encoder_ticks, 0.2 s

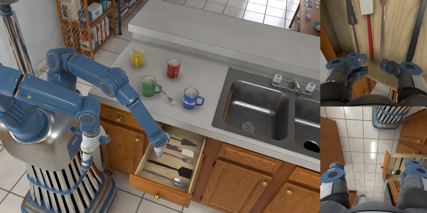R joints 12 12 20 114 -28 61 -68, 399 -201 1106, 0 0 -100, 0 100 0, 115, tips 0 -72 116, 15 70 117, -15 70 117. L joints -22 82 -27 66 -28 51 125, 567 147 802, 0 50 -87, 0 -87 -50, 21, tips 0 23 108, 15 -21 109, -15 -21 109. Torso joints 217. Camera 771 -715 1975, -19 68 -71, 94 34 7
2188,2182,2275,3347,1733,2737,1280,115,0,-72,116,15,70,117,-15,70,117,1794,2979,1742,2799,1732,2633,3476,21,0,23,108,15,-21,109,-15,-21,109,217

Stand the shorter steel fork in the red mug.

2188,2181,2275,3347,1733,2737,1280,115,0,-72,116,15,70,117,-15,70,117,1792,2976,1742,2799,1733,2636,3474,22,0,23,108,15,-21,109,-15,-21,109,217
